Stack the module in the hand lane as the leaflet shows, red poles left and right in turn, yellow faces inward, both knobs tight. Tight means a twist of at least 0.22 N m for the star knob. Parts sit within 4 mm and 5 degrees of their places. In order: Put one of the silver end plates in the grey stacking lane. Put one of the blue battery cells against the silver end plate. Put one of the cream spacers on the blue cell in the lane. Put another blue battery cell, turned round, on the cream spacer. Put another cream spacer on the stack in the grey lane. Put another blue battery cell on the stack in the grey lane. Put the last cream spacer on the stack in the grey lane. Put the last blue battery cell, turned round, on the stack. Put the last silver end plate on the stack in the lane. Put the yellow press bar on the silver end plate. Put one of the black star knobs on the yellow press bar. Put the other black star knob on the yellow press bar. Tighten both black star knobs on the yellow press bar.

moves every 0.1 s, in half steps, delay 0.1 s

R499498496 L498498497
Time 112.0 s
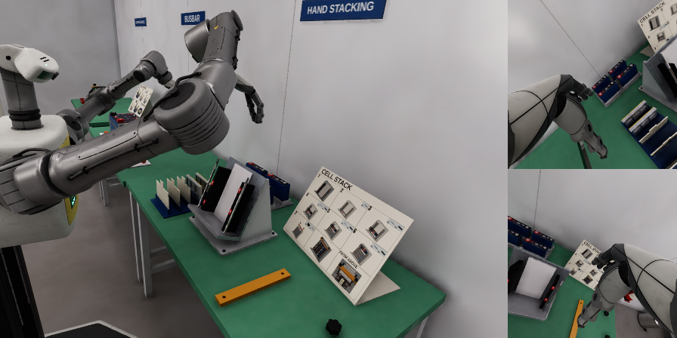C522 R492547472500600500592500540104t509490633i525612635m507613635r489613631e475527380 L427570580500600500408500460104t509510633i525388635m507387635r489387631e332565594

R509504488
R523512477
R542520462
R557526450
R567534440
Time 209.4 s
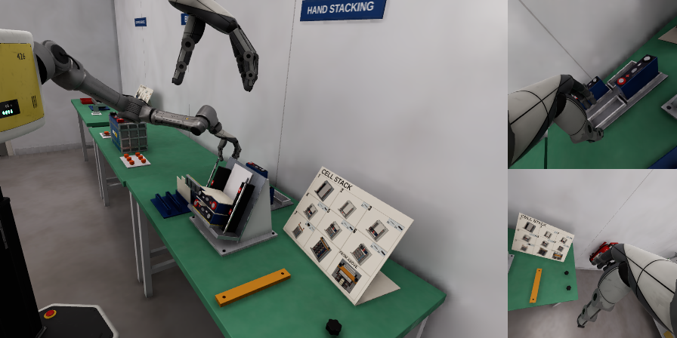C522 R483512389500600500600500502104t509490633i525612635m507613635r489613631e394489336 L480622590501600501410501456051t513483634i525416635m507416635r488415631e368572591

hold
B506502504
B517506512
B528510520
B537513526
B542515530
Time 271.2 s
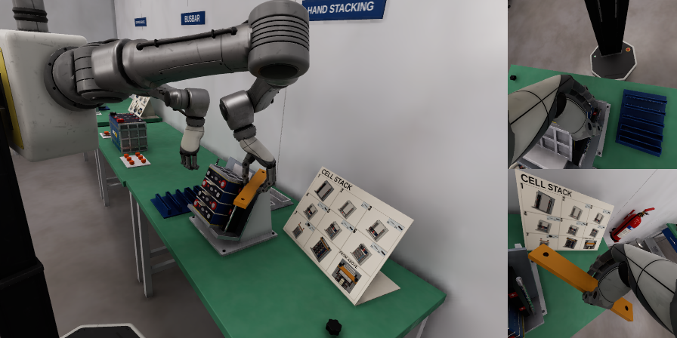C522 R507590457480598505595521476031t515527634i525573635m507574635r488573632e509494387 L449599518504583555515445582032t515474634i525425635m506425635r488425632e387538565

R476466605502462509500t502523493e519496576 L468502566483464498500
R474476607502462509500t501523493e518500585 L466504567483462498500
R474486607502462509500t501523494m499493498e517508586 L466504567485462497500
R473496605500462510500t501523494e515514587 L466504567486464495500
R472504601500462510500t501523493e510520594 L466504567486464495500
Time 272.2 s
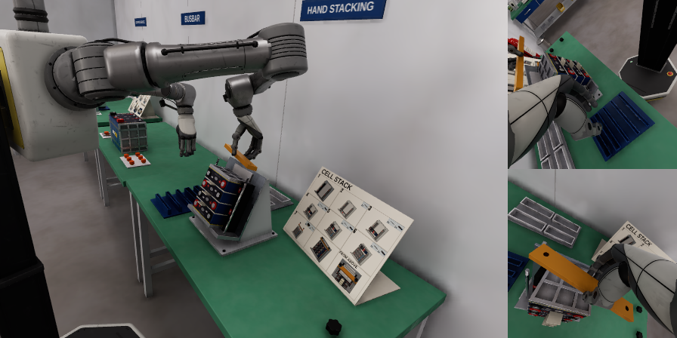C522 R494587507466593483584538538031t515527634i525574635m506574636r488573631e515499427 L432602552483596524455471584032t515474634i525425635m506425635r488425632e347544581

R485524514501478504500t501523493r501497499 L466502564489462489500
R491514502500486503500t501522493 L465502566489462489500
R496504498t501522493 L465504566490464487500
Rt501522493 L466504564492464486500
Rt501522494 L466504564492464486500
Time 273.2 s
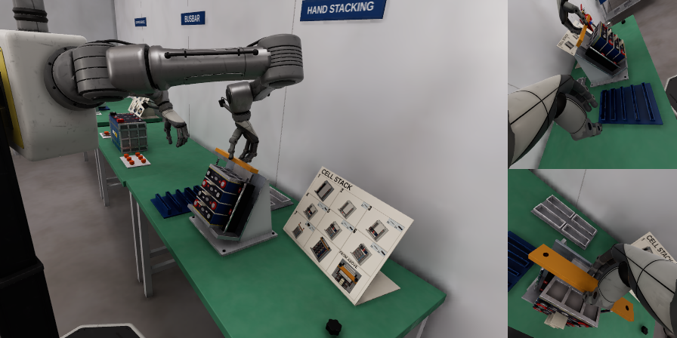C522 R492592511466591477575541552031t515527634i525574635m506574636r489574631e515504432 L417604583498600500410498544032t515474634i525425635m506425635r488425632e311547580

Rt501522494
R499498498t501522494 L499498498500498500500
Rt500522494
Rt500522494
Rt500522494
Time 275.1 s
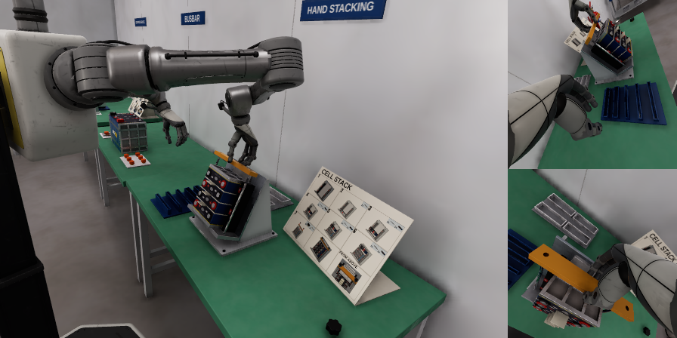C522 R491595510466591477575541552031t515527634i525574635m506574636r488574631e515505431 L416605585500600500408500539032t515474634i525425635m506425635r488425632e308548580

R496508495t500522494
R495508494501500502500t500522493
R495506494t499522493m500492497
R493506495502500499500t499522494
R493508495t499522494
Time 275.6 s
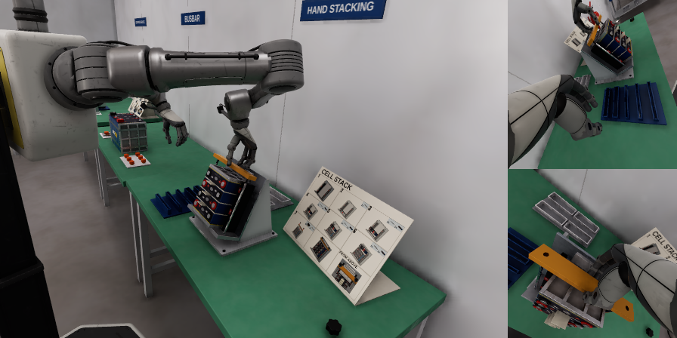C522 R490598509466591478574541553031t515527634i525574635m506574636r488574631e516506431 L416605585500600500408500539032t515474634i525425635m506425635r488425632e308548580

R493508495502500499500t499522494 L498498497
R495506497503500498500t499522494
R495506497503500495500t499522494
R493504495505500493500t499522494
R493504495505500493500t499522494m500493498
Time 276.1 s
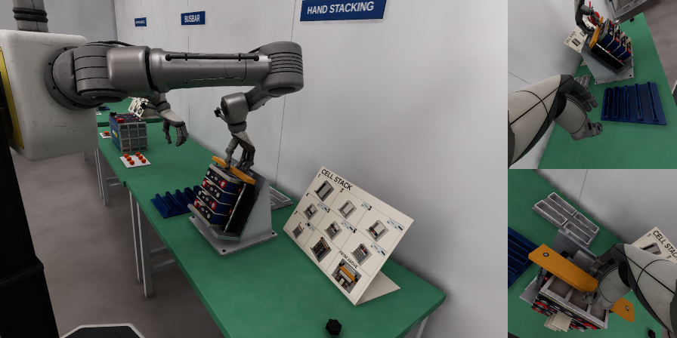C522 R489601509469593480576537554031t515527634i525573635m506573635r488574631e516507431 L416605585500600500408500539032t515474634i525425635m506425635r488425632e308548580

R496504495505500493500t499523494
R495502497504500492500t499523494
R495502497504500492500t499523494
R495502497503500495500t499522493
Rt499522493
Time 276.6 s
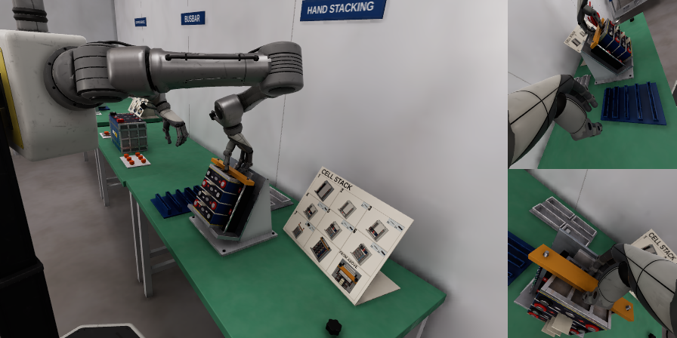C522 R488602508475595484578530555031t515527634i525573635m507574636r488574631e516508431 L416605585500600500408500539032t515474634i525425635m506425635r488425632e308548580

Rt499522493
Rt499522494
Rt498522494
R498500497t499516496i499491498m500495498r500498500
Rt500505499i500497499m500498499r500499500
Rt500499500i500501500m500501500r500501500
hold
Rt500499500i500501500m500501500r500501500
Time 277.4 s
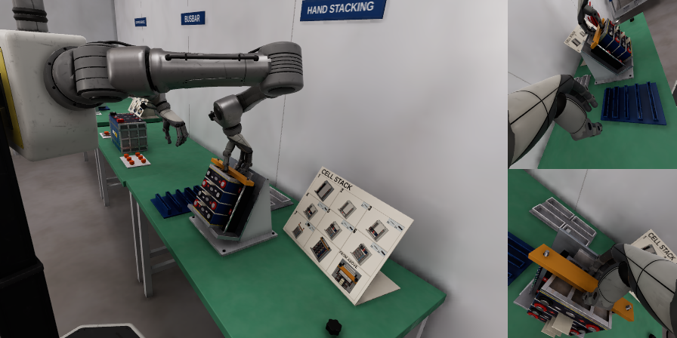C522 R488602508475595484578530555034t514525634i525575636m507575636r488575631e516508431 L416605585500600500408500539032t515474634i525425635m506425635r488425632e308548580

Rm500501500r500501500
Rt500497500i500503500m500504500r500503500
hold
Rm500505500
Rt500499500
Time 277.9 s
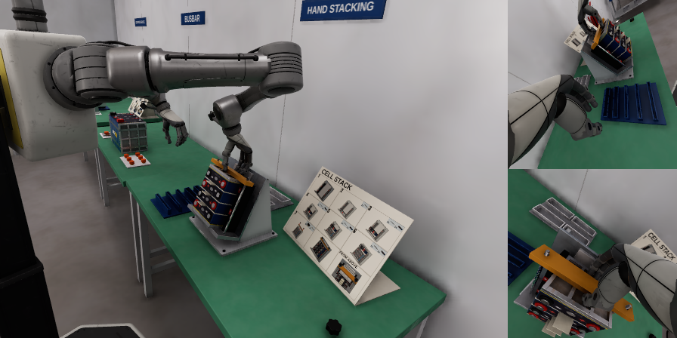C522 R488602508475596484578530555039t514523634i525578636m507576636r488578631e516508431 L416605585500600500408500539032t515474634i525425635m506425635r488425632e308548580

R503496500t500501500m500505500
R509480505e498484504
R517460509502500499500m500505500
R522450506503496495500
R525448496507492489500m500501500
R538456470512486483500m500498500r500501500
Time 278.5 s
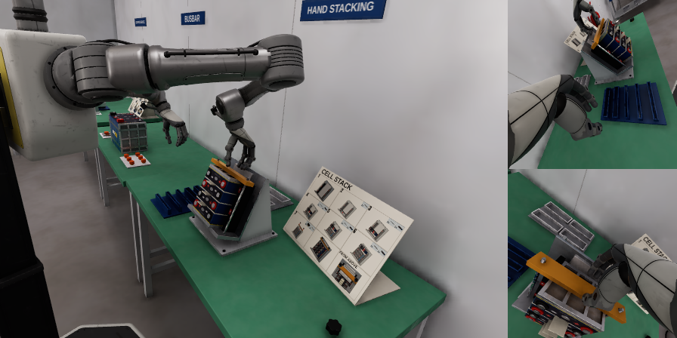C522 R491596509477596485578528556041t514523634i525579636m507581635r488578631e515503430 L416605585500600500408500539032t515474634i525425635m506425635r488425632e309548580

R551466445517480479500t500499500
R561484419518480478500m500498500
R563500408518480481500r501500500
R564512404516482485500
R562518404513484487500
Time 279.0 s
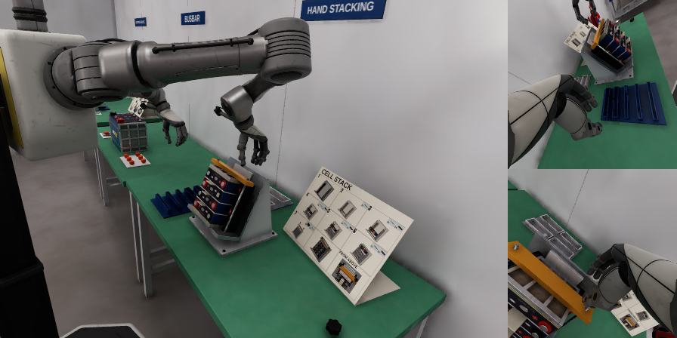C522 R505590496495600496571506570040t514523634i525579636m507579635r488579631e514498406 L416605585500600500408500539032t515474634i525425635m506425635r488425632e308548580

R560524405511484489500
R556528406511484489500
R554530404511486491500
R554532404511486494500
R554536404508486494500 L499498498
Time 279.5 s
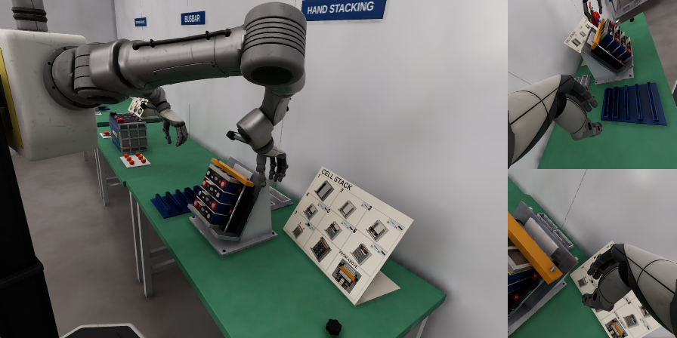C522 R521597472504600507560492580040t514523634i525579636m507579635r489579631e506496378 L416605585500600500408500539032t515474634i525425635m506425635r488425632e309548580

R553540405508486494500
R551540409508486497500
R550542408506484498500
R550544408505486496500
R548546409503486498500
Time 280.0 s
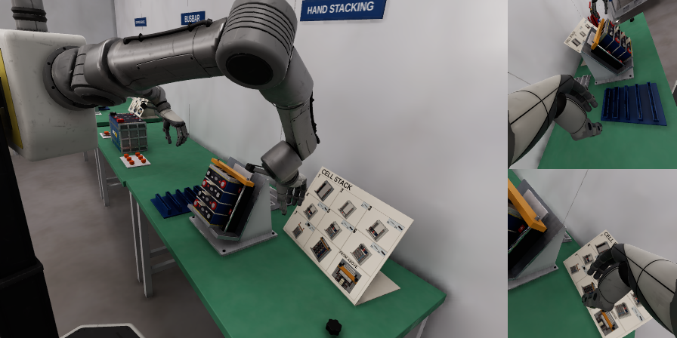C522 R537608446507599515547484587040t514523634i525579636m507579635r489579631e500496367 L416605585500600500408500539032t515474634i525425635m506425635r488425632e309548580

R547550410502486499500
R548550412502484499500
R546552413500484500500
R545552414497486500500
R543556416496486501500e527554535
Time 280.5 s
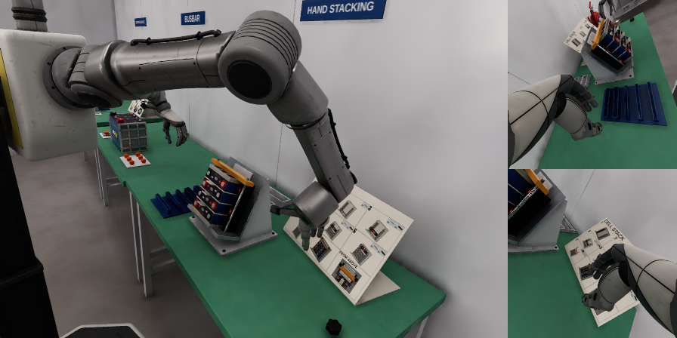C522 R548620426506598517535482592040t514523634i525579636m507579635r489579631e503502369 L416605585500600500408500539032t515474634i525425635m506425635r488425632e309548580

R543560416494484499500
R543562418493482501500
R540566421488482501500
R534568430486484501500e519598551
R530566441483484501500e513600556
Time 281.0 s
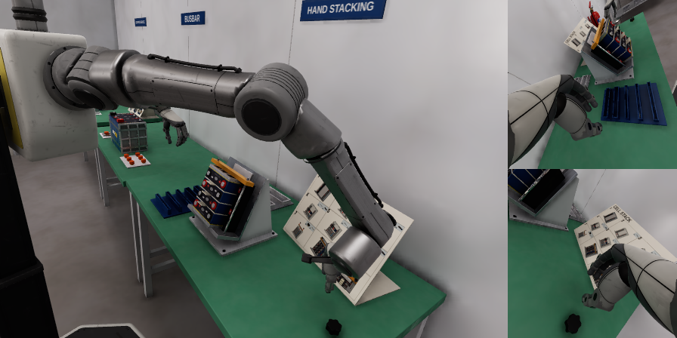C522 R561638402501599512520488597040t514523634i525579636m507579635r489579631e509525380 L416605585500600500408500539032t515474634i525425635m506425635r488425632e309548580

R519556462482486499500e509584551
R510544480484490500500e503564543
R502522493490494497500
hold
R497496500499500498500
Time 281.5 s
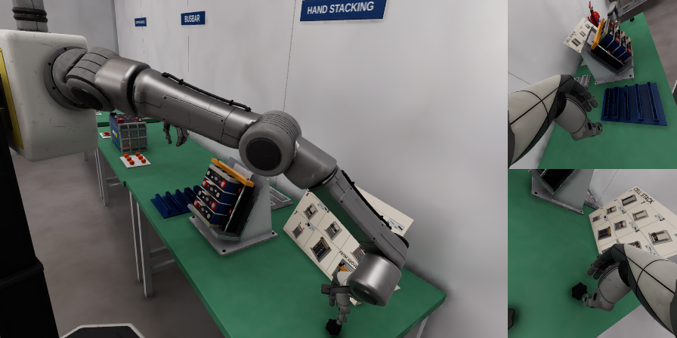C522 R564649395500600501510499599040t514523634i525579636m507579635r489579631e510538388 L416605585499600500408500539032t515474634i525425635m506425635r488425632e309548580

R497498500
hold
hold
hold
hold
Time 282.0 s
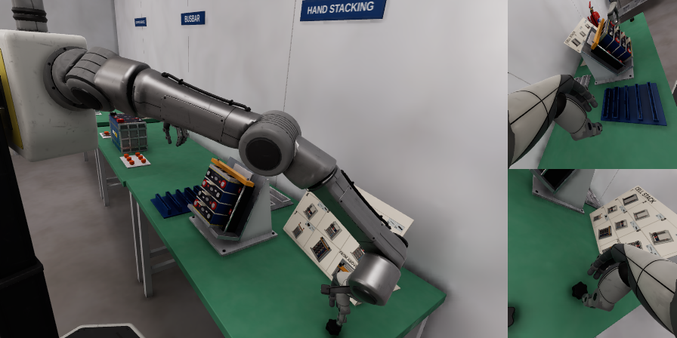C522 R564649394500600501510499599040t514523634i525579636m507579635r489579631e510538388 L416605585500600500408500539032t515474634i525425635m506425635r488425632e309548580

hold
R498496501
hold
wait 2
Lt500501501i500498501m500501500
Lt498510502i498488503m499511494r500506497
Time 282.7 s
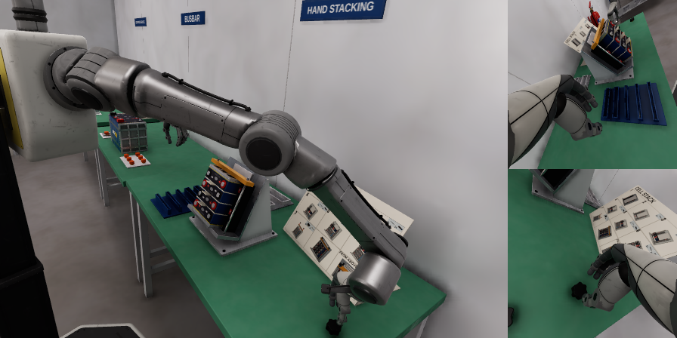C522 R565649395500600501510499599040t514523634i525579636m507579635r489579631e510538388 L416605585500600500408500539032t515474634i525425635m506425635r488425632e309548580

Lt496523502i496475502m499526473r500522483
Lt495531499i495469498m500525457r500532461
Lt496526497i494476496m501514460r500523452
Lt498515497i495487497m501504475r501510462
hold
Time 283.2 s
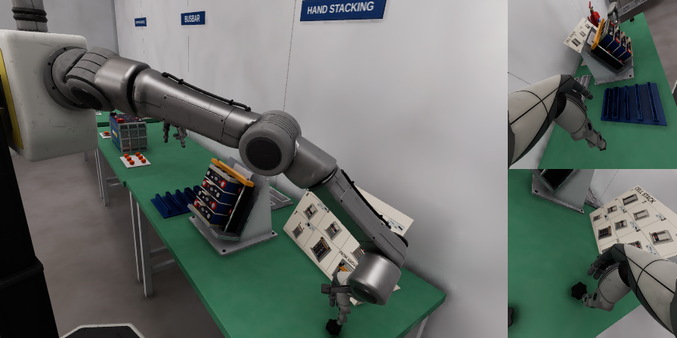C522 R565649395500600501510499599040t514523634i525579636m507579635r489579631e510538388 L416605585500600500408500539065t510504635i519392636m506453593r488457593e309548580

Lm500500494r501501493
Lm500499496r500499495
Rt500499500i500502500m500499499
Rt498491502i498511502m499488494r499493497 Lr500499498
Rt496480502i495523502m499474475r499476484
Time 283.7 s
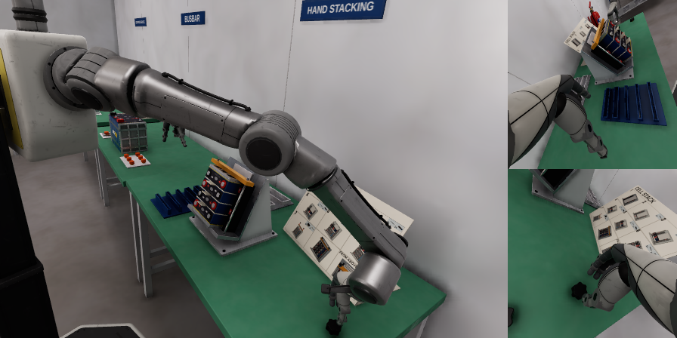C522 R565649395500600501510499599040t514522634i525579636m507579635r489579631e510538388 L416605585500600500408500539072t509510633i516390635m506453581r489457572e309548580

Rt496473500i493528499m500470455r500465461
Rt497477497i496521496m499481458r501474452
Rm500494476r501489462
Ri497506498m501500489r501501481
Rr500500491
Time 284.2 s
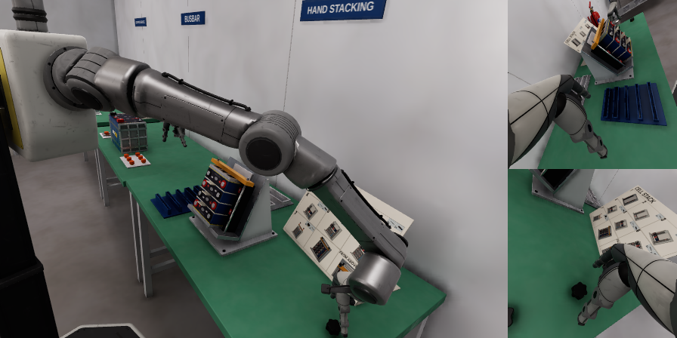C522 R565649395500600501510499599069t509492634i519608636m506546586r489543581e510538388 L416605585500600500408500539072t509510633i516390635m506453580r489457571e309548580

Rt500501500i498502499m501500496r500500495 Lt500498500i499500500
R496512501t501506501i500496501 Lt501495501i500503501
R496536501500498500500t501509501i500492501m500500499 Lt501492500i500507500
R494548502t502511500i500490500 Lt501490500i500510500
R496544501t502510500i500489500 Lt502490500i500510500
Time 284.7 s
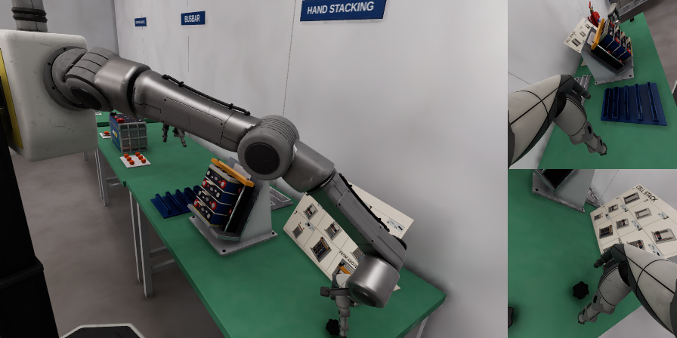C522 R565652395500600501510499600065t510496634i516607636m507547581r489543571e510543389 L416605585500600500408500539065t510505634i516394636m506453580r489457571e309548580

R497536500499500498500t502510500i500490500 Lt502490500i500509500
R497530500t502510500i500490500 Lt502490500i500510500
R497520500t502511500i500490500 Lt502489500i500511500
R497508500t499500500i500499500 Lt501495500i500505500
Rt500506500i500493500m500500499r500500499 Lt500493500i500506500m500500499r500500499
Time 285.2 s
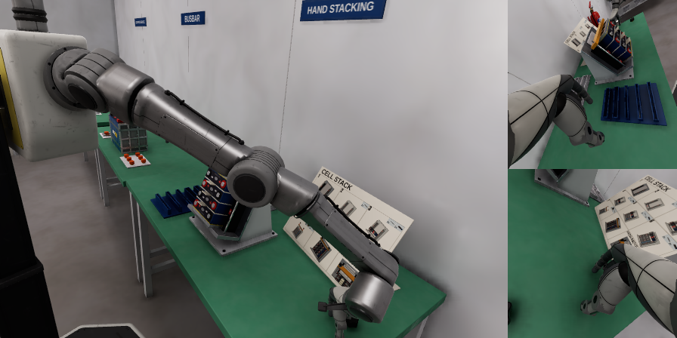C522 R564662395500600500509500600040t512512634i516590635m506547581r489543571e505559394 L416605585500600500408500539041t512489634i516410636m506453580r489457571e309548580

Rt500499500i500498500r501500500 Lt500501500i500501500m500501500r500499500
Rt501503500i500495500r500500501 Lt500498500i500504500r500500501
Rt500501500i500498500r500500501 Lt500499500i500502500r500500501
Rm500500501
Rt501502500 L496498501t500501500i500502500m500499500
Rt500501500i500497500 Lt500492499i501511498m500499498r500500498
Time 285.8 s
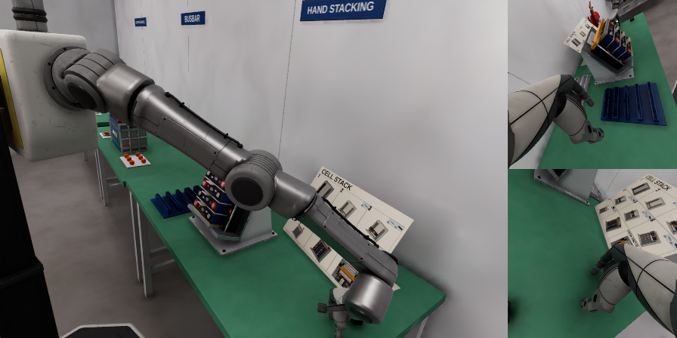C522 R565662395500600500509500600034t513515634i516584636m506547580r489543572e504561394 L416605585500600500408500539033t513484634i516416636m506454580r489457572e309548580

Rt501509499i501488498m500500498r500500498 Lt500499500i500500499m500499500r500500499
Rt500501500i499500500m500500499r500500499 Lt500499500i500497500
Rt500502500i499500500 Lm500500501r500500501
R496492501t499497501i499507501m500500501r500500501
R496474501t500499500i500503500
